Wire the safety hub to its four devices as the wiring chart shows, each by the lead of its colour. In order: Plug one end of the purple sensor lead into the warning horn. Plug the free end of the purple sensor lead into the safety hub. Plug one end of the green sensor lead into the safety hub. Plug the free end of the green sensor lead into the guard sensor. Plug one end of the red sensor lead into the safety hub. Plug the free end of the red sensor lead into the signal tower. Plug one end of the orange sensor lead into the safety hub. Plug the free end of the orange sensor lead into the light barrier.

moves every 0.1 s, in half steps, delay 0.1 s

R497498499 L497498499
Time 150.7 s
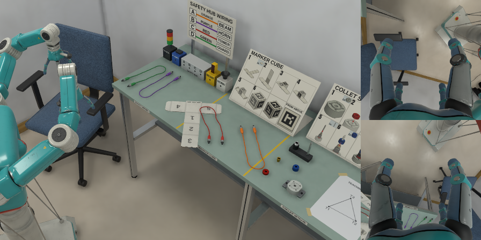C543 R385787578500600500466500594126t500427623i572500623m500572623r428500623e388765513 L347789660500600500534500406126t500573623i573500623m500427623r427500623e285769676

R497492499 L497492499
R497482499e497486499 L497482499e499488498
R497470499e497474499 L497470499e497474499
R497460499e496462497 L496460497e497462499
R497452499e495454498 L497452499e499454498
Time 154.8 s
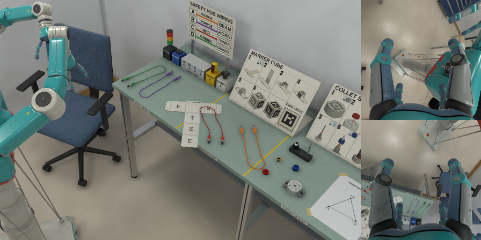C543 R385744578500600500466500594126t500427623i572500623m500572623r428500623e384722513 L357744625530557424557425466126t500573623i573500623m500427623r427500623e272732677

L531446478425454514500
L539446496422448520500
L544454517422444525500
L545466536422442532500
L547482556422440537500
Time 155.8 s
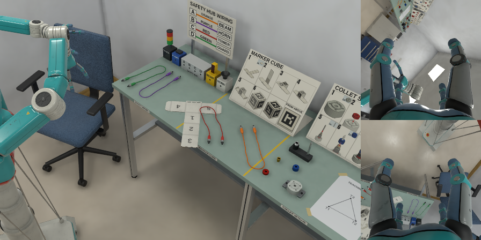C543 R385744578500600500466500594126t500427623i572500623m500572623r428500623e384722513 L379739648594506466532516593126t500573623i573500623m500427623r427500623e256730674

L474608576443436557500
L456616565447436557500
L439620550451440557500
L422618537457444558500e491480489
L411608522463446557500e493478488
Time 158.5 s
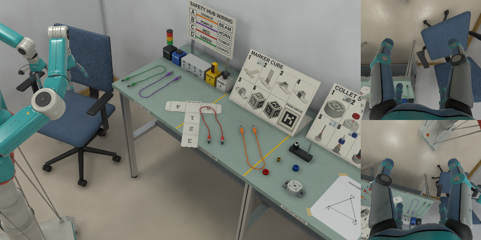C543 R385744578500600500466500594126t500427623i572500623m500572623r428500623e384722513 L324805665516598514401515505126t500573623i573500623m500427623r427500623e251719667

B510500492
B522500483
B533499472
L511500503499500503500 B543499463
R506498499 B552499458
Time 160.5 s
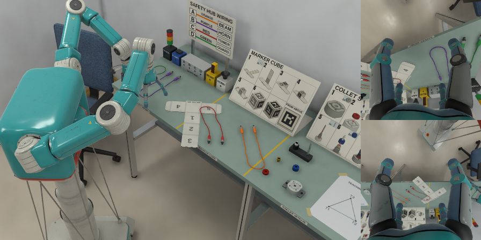C543 R473744555500600500502500600126t500427623i572500623m500572623r428500623e449722495 L446805658519598508409514539126t500573623i573500623m500427623r427500623e379720686

L496498502 B552497561
R496496502 B558500565
B563503565
B567504564
B568505559
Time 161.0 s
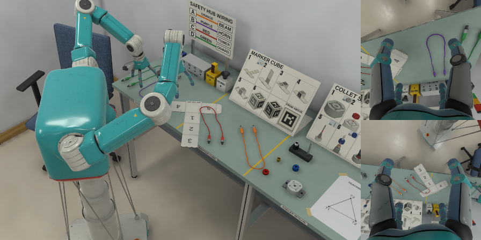C543 R505744576500600500483500599126t500427623i572500623m500572623r428500623e488722510 L459805672517598511403514522126t500573623i573500623m500427623r427500623e388720686

B568507553
B564508544
B559509534
B553510522
B545511510
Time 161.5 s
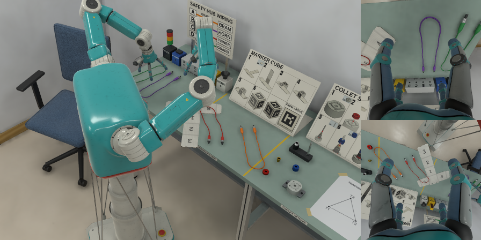C543 R530744601500600500465500594126t500427623i572500623m500572623r428500623e527722534 L467805686515598514401514503126t500573623i573500623m500427623r427500623e394720687

R499496498 L502496499 B536511500
B526511493
B514512487
hold
hold
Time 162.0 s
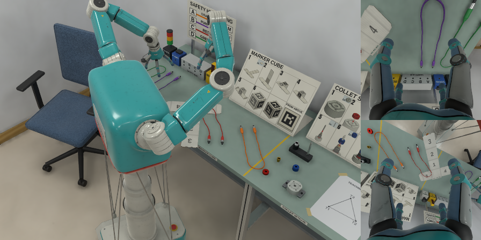C543 R538744606500600500464500593126t500427623i572500623m500572623r428500623e539722540 L475805690515598514401514502126t500573623i573500623m500427623r427500623e402720690

hold
hold
hold
hold
R499498498
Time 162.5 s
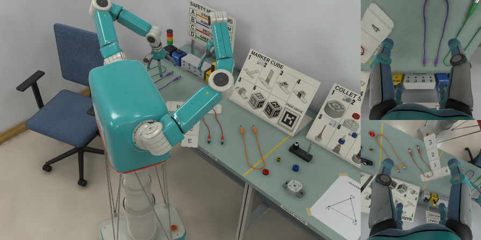C543 R539744605500600500465500594126t500427623i572500623m500572623r428500623e539722540 L476805690515598514401514503126t500573623i573500623m500427623r427500623e404720691

hold
hold
hold
B500500500 E500506
E501526
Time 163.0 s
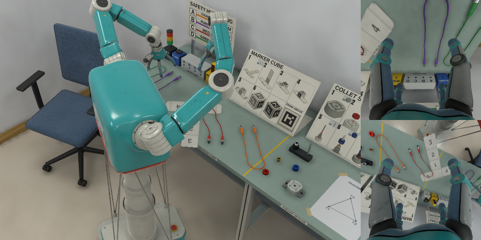C543 R539744605500600500465500594126t500427623i572500623m500572623r428500623e539722540 L476805690515598514401515503126t500573623i573500623m500427623r427500623e405720692

E503556
E505581
E505588
L497498499 E504573
R501498502
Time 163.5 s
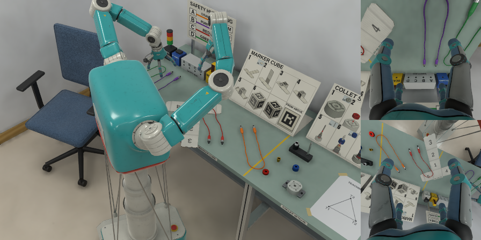C543 R539744605500600500465500594126t500427623i572500623m500572623r428500623e539722539 L476805690515598514401514503126t500573623i573500623m500427623r427500623e404720691

hold
hold
hold
hold
hold
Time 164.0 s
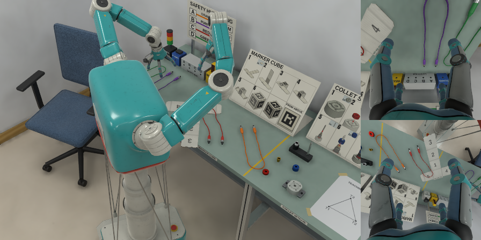C543 R539744605500600500465500594126t500427623i572500623m500572623r428500623e539722539 L476805690515598514401514503126t500573623i573500623m500427623r427500623e404720691

hold
L508510516t500493500i493500500m500507500r507500500
L521526532498500501500t500488500i488500500m500512500r512500500
L532540546496500504500t500489500i488500500m500512500r512500500
L541546555496500504500t500491500i489500500m500511500r511500500
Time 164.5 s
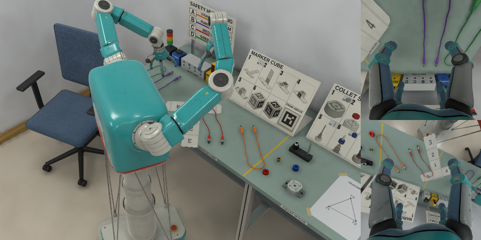C543 R539744605500600500465500594126t500427623i572500623m500572623r428500623e539722539 L481811696513598513401513503111t500562623i562500624m500438624r438500624e407731697

L549554562494500505500t500494500i489500500m500511500r511500500
L551556566495500507500t500495500i489500500m500511500r511500500
L548556559496500506500t500495500i489500500m500511500r511500500
L539552547497500504500t500494500i489500500m500511500r511500500
L524548530t500492500i489500500m500511500r511500500
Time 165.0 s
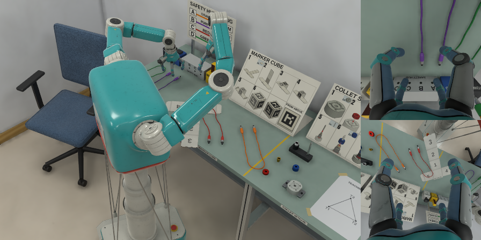C543 R539744605500600500465500594126t500427623i572500623m500572623r428500623e539722539 L494827712508599507400508503087t500553624i547500624m500453624r453500624e418759704

L511542517501500502500t500492500i488500500m500512500r512500500
L502522508t500491500i488500500m500512500r512500500
L501504502t500492500i489500500m500511500r511500500
Lt500489500i494500500m500506500r506500500
Lt500488500i496500500m500504500r504500500
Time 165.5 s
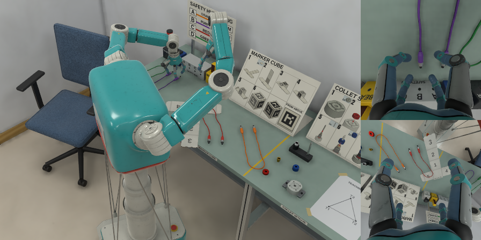C543 R539744605500600500465500594126t500427623i572500623m500572623r428500623e539722540 L495833714507599507400507502059t500540624i532500624m500468624r468500624e421764704

L499496498t500497499i494500498m500506498r506500498
R499498498 Lt500491497i484500495m500516495r516500495
L499504498t500494500i495500500m500505500r505500500
L499530498499500498500t500496500i498500501m500502501r502500501
L498552496t500498501i500500502m500500502r500500502
